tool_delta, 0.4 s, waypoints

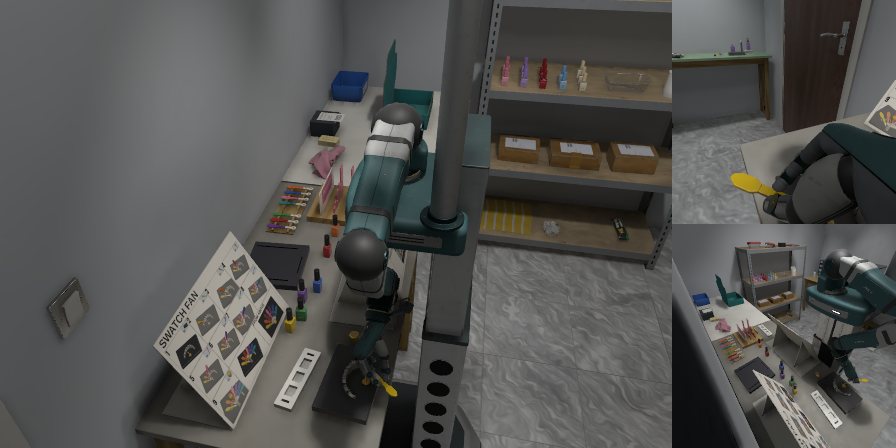R 81 1103 840, 36 78 -51, -83 3 -55, 0, tips 16 37 124, 16 57 125, 7 45 63. Base. Camera 1193, -2 60 80, 100 3 0

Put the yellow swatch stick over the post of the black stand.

R488499500499497499500t501511496i502488495m500500500 B500500500
